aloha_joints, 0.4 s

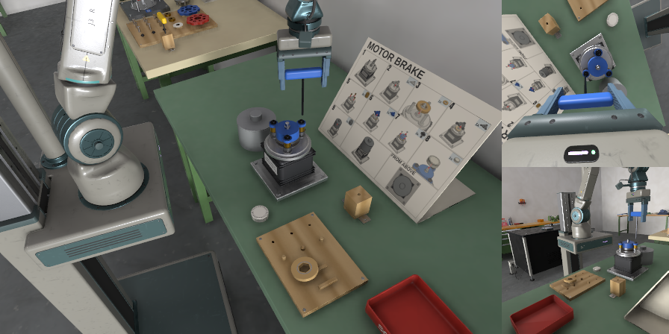R joints -20 20 -23 101 9 61 100, 541 13 279, 0 0 -100, -96 28 0, 84. Torso joints 545. Base. Camera 247 -672 737, 15 70 -70, 95 -29 -8
[-0.354, 0.350, -0.408, 1.761, 0.153, 1.062, 1.752, 0.76, 0.545, 0.000, 0.000, 0.000]

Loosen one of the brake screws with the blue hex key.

[-0.364, 0.363, -0.416, 1.783, 0.164, 1.031, 1.816, 0.67, 0.545, 0.000, 0.000, -0.001]
